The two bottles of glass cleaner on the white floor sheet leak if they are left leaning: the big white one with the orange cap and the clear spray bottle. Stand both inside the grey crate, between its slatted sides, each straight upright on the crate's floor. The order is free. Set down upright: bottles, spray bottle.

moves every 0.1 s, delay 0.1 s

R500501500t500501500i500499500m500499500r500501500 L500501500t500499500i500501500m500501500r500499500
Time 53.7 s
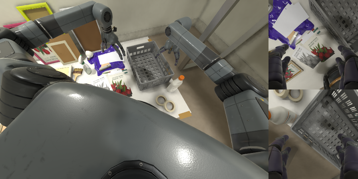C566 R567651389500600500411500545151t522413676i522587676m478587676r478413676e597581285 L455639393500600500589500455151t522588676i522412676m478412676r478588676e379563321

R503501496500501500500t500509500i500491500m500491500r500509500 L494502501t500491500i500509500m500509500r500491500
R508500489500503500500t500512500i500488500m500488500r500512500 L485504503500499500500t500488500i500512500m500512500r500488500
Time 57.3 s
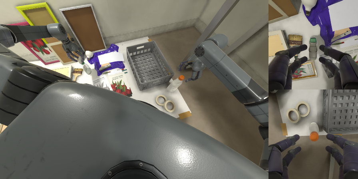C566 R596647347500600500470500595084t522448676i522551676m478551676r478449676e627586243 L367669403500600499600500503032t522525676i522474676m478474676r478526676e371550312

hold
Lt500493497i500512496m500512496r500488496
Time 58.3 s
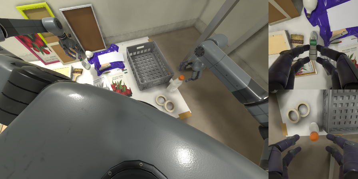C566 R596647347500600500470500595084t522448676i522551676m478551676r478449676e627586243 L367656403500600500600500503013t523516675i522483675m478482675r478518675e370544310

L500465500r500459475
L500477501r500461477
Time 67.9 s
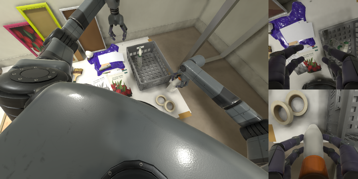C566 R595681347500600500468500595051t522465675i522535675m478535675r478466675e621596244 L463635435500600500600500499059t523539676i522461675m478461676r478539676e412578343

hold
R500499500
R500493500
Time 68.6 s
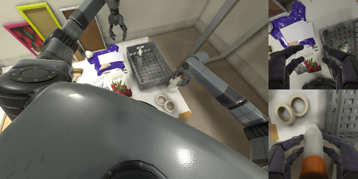C566 R595672347500600500468500595051t522465675i522535675m478535675r478466675e623594244 L463635435500600500600500499059t523539676i522461675m478461676r478539676e412578343

R500449500
R501447501
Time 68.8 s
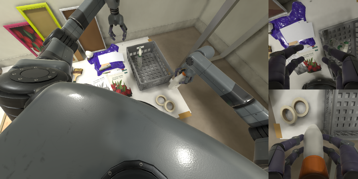C566 R595661347500600501468499595051t522465675i522535675m478535675r478466675e624591243 L463635435500600500600500499059t523539676i522461675m478461676r478539676e412578343

R500447501e508482504
R500449501e508480505
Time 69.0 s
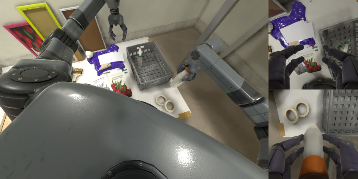C566 R595650348500600501468499595051t522465675i522535675m478535675r478466675e626588244 L463635435500600500600500499059t523539676i522461675m478461676r478539676e412578343

R500453500e505485505
R500464500e503489505
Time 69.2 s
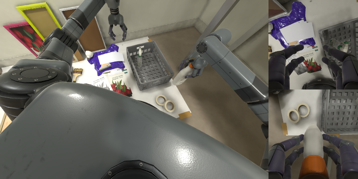C566 R595639348500600501468499595051t522465675i522535675m478535675r478466675e628584244 L463635435500600500600500499059t523539676i522461675m478461676r478539676e412578343

R500477501
R500489501
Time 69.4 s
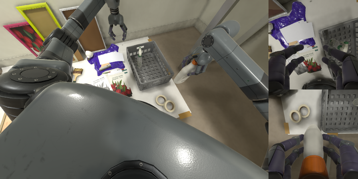C566 R595631347500600501468500595051t522465675i522535675m478535675r478466675e628581245 L463635435500600500600500499059t523539676i522461675m478461676r478539676e412578343

hold
hold
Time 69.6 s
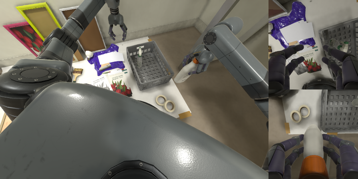C566 R595630347500600500468500595051t522465675i522535675m478535675r478466675e629580246 L463635435500600500600500499059t523539676i522461675m478461676r478539676e412578343

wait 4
R501501501
hold
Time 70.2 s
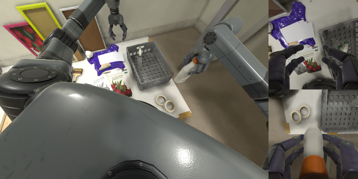C566 R595630348500600500468500595051t522465675i522535675m478535675r478466675e629581246 L463635435500600500600500499059t523539676i522461675m478461676r478539676e412578343

hold
R500500500
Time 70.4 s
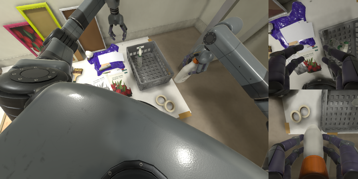C566 R595630348500600500468500595051t522465675i522535675m478535675r478466675e629581246 L463635435500600500600500499059t523539676i522461675m478461676r478539676e412578343

R499500501
R493500507
R486500514
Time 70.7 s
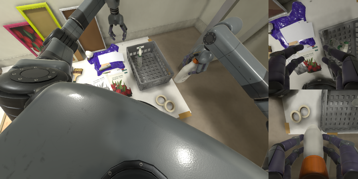C566 R594630348500600500468500595051t522465675i522535675m478535675r478466675e628581246 L463635435500600500600500499059t523539676i522461675m478461676r478539676e412578343

R477500523
R469500531
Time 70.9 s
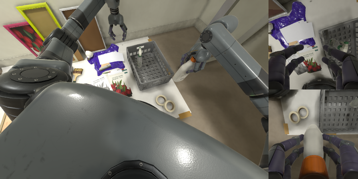C566 R591630352500600500468500595051t522465675i522535675m478535675r478466675e627581250 L463635435500600500600500499059t523539676i522461675m478461676r478539676e412578343

R464500535
R463500537
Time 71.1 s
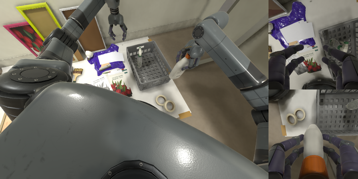C566 R583630359500600499468500595051t522465675i522535675m478535675r478466675e622582257 L463635435500600500600500499059t523539676i522461675m478461676r478539676e412578343

R463500537
R463501537e470493537
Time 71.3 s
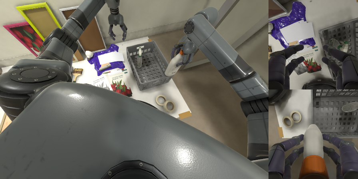C566 R575630367500600499468501595051t522465675i522535675m478535675r478466675e616582266 L463635435500600500600500499059t523539676i522461675m478461676r478539676e412578343

R463502537e468491536
R463505536
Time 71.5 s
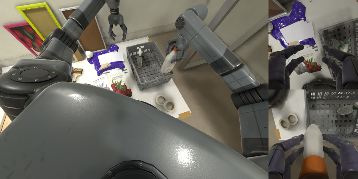C566 R567630375500600499468501595051t522465675i522535675m478535675r478466675e609581274 L463635435500600500600500499059t523539676i522461675m478461676r478539676e412578343

R467517533
R474529527
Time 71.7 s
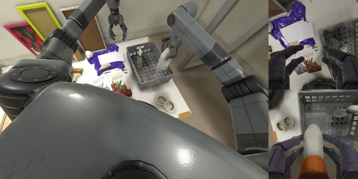C566 R559632383500600499468501595051t522465675i522535675m478535675r478466675e601579282 L463635434500600500600500499059t523539676i522461675m478461676r478539676e412578343

R484542517
R493550508
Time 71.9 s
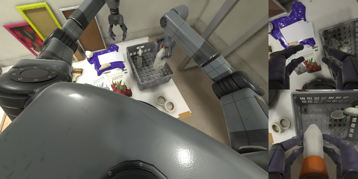C566 R554639388500600499468501595051t522465675i522535675m478535675r478466675e593580287 L463635434500600500600500499059t523539676i522461675m478461676r478539676e412578343

R499553502
R501553500e494515496
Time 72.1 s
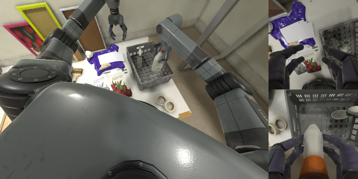C566 R553651389500600499468501595051t522465675i522535675m478535675r478466675e589583288 L463635435500600500600500499059t523539676i522461675m478461676r478539676e412578343

R501551500
R501547500
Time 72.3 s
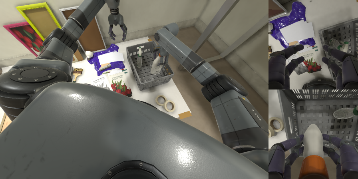C566 R553662389500600499468501595051t522465675i522535675m478535675r478466675e587587287 L463635435500600500600500499059t523539676i522461675m478461676r478539676e412578343

R501537499
R500526500
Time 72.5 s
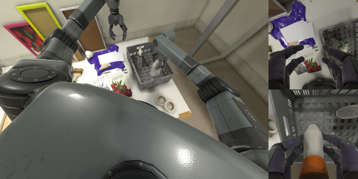C566 R553671389500600499468501595051t522465675i522535675m478535675r478466675e584590287 L463635434500600500600500499059t523539676i522461675m478461676r478539676e412578343

R501518500
R501513500
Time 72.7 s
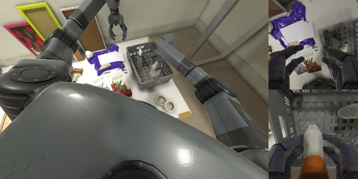C566 R553676389500600500468500595051t522465675i522535675m478535675r478466675e582591287 L463635435500600500600500499059t523539676i522461675m478461676r478539676e412578343

R500507500
hold
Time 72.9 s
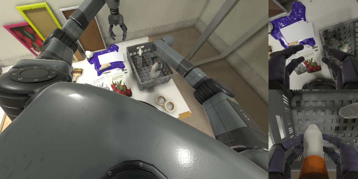C566 R553678389500600500468500595051t522465675i522535675m478535675r478466675e581592286 L463635435500600500600500499059t523539676i522461675m478461676r478539676e412578343

hold
R500503500t500525492i500464487m500463486r500535487
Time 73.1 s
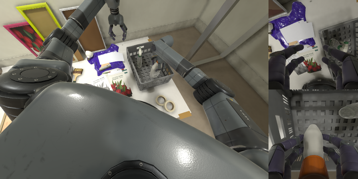C566 R553678389500600500468500595051t522465675i522535675m478535675r478466675e581592286 L463635435500600500600500499059t523539676i522461675m478461676r478539676e412578343

Rt500509498i500487497m500487497r500513497
Rt500499500i500501500m500501500r500499500
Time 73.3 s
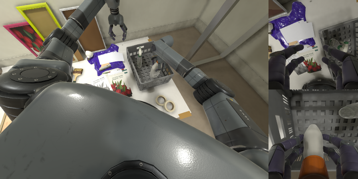C566 R553678389500600500468500595051t522465675i522535675m478535675r478465675e581592286 L463635435500600500600500499059t523539676i522461675m478461676r478539676e412578343

Rt500498500i500502500m500502500r500498500
Rt500497500i500503500m500503500r500498500
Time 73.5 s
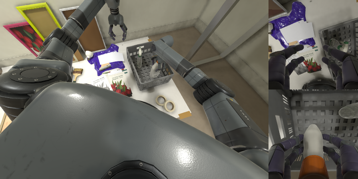C566 R553678389500600500468500595055t522463676i522537675m478537676r478464675e581592286 L463635435500600500600500499059t523539676i522461675m478461676r478539676e412578343

Rt500497500i500503500m500503500r500497500
hold
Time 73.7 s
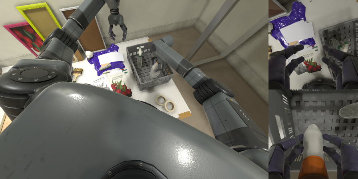C566 R553679389500600500468500595058t522461675i522538675m478539676r478462675e581592286 L463635435500600500600500499059t523539676i522461675m478461676r478539676e412578343

Rr500498500
R501500501t500496500i500504500m500504500r500495500
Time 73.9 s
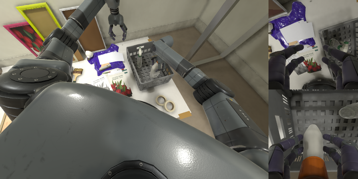C566 R553679389500600500468500595060t522460676i522540675m478540676r478461675e581593286 L463635435500600500600500499059t523539676i522461675m478461676r478539676e412578343

R501492501t500488500i500513500m500512500r500487500
R500481500t500484500i500517500m500517500r500483500
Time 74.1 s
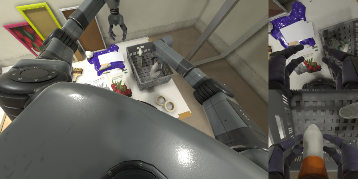C566 R553678389500600500468500595065t522457676i522542675m478542676r478458675e581593286 L463635435500600500600500499059t523539676i522461675m478461676r478539676e412578343

R500468500
R500458501t500494500i500507500m500507500r500493500e515485502
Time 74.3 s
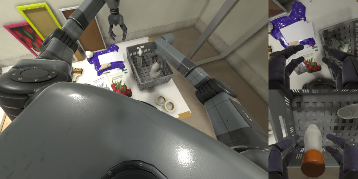C566 R553673389500600500467500595088t522446676i522553676m478553676r478447676e583592286 L463635435500600500600500499059t523539676i522461675m478461676r478539676e412578343

R501452501e516481503
R501450499
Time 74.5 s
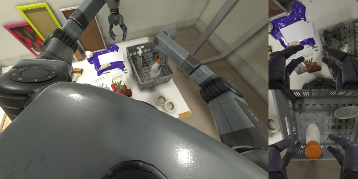C566 R553662389500600501468499595095t522443676i522557676m478557676r478443676e586589286 L463635435500600500600500499059t523539676i522461675m478461676r478539676e412578343

R500451494
R500454487
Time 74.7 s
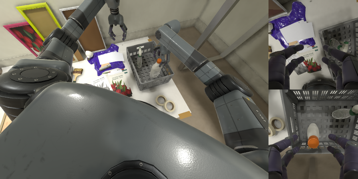C566 R553651388500600501468499595095t522443676i522557676m478557676r478443676e590585286 L463635435500600500600500499059t523539676i522461675m478461676r478539676e412578343

R500466472
R501478459
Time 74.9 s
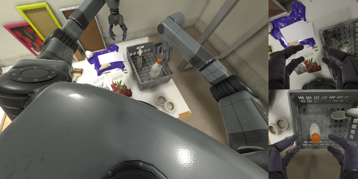C566 R553642384500600501468499595095t522443676i522557676m478557676r478443676e594583285 L463635435500600500600500499059t523539676i522461675m478461676r478539676e412578343

R501487454e531506474
R500492457
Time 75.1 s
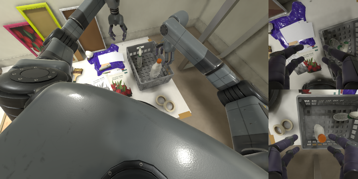C566 R553637375500600502468499595095t522443676i522557676m478557676r478443676e601585280 L463635435500600500600500499059t523539676i522461675m478461676r478539676e412578343

R500495466
R500497477
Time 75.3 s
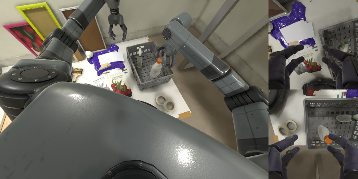C566 R553635366500600502467498595095t522443676i522557676m478557676r478443676e607586274 L463635435500600500600500499059t523539676i522461675m478461676r478539676e412578343

R501499489
hold
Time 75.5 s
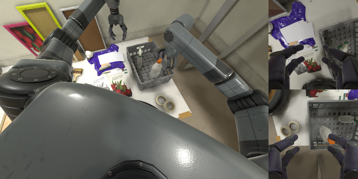C566 R553634362500600501467499595095t522443676i522557676m478557676r478443676e609587271 L463635435500600500600500499059t523539676i522461675m478461676r478539676e412578343

R500502500
hold
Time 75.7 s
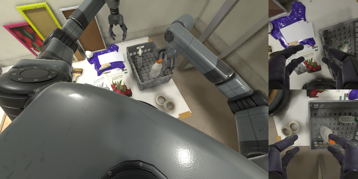C566 R553634361500600501468499595095t522443676i522557676m478557676r478443676e610587271 L463635435500600500600500499059t523539676i522461675m478461676r478539676e412578343

hold
hold
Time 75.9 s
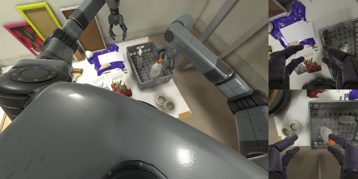C566 R553634361500600500468500595095t522443676i522557676m478557676r478443676e610587271 L463635435500600500600500499059t523539676i522461675m478461676r478539676e412578343

hold
hold
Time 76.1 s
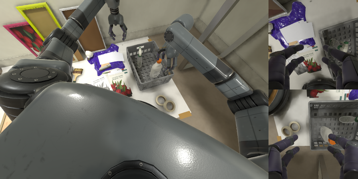C566 R553634361500600500468500595095t522443676i522557676m478557676r478443676e610587271 L463635435500600500600500499059t523539676i522461675m478461676r478539676e412578343

hold
hold
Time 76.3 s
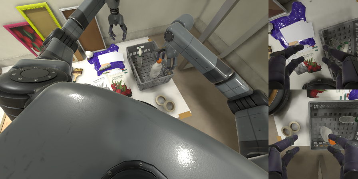C566 R553634361500600500468500595095t522443676i522557676m478557676r478443676e610587271 L463635435500600500600500499059t523539676i522461675m478461676r478539676e412578343

hold
hold
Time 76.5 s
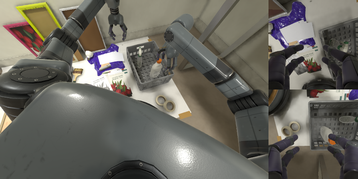C566 R553634361500600500468500595095t522443676i522557676m478557676r478443676e610587271 L463635435500600500600500499059t523539676i522461675m478461676r478539676e412578343

done
